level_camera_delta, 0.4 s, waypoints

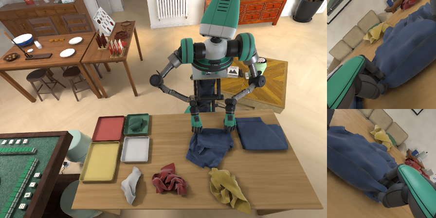R 167 1076 602, 2 98 -21, 12 -21 -97, 2, tips 21 38 124, 24 58 127, 4 53 126, -12 47 122, -28 49 109. L 365 1078 597, -3 98 -21, 14 21 97, 0, tips 16 -39 124, 23 -52 126, 3 -50 126, -13 -47 122, -28 -49 109. Base. Camera 1108, -7 79 61, 100 9 0

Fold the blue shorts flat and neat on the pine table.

R500502501500500500505t494491498i498511499m500513499r499523502l499521501 L500501500500500500506t499509499i499487500m501484500r499480501l498479501 B500500500
